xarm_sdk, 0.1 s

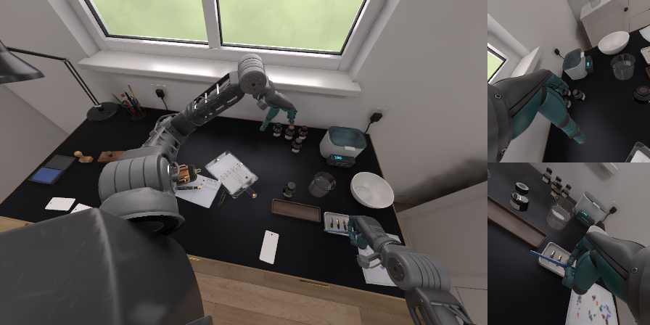R 561 53 51, 1 1 -100, 49 87 2, 0, tips 17 35 106, 19 54 108, 7 45 63, -10 43 55. L 436 454 224, 0 0 -100, -100 0 0, 96, tips 15 12 123, 21 -106 124, 4 -106 125, -13 -107 122. Base. Camera 181 67 653, 16 52 -84, 95 -30 0
right.set_servo_cartesian([561.0, 53.4, 50.6, 179.0, 0.3, 150.7])
right.set_gripper_position(0)
right.move_thumb(17.2, 35.2, 106.0)
right.move_index(19.0, 54.3, 108.4)
right.move_middle(6.6, 44.7, 62.8)
right.move_ring(-9.9, 42.7, 55.3)
left.set_servo_cartesian([435.8, 454.4, 223.8, 180.0, 0.0, -90.0])
left.set_gripper_position(850)
left.move_thumb(15.0, 12.0, 123.1)
left.move_index(21.1, -105.7, 124.2)
left.move_middle(4.0, -106.2, 125.3)
left.move_ring(-12.6, -106.9, 121.5)
base.move(0.0, 0.0, 0.0)

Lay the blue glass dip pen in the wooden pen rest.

right.set_servo_cartesian([525.8, 91.0, 51.6, 178.5, 0.2, 149.7])
right.set_gripper_position(4)
right.move_thumb(18.5, 39.5, 104.0)
right.move_index(19.7, 49.7, 105.9)
right.move_middle(6.6, 44.7, 62.7)
right.move_ring(-9.9, 41.9, 55.8)
left.set_servo_cartesian([435.8, 454.5, 223.9, 180.0, 0.0, -90.0])
base.move(-0.1, 0.0, 0.0)
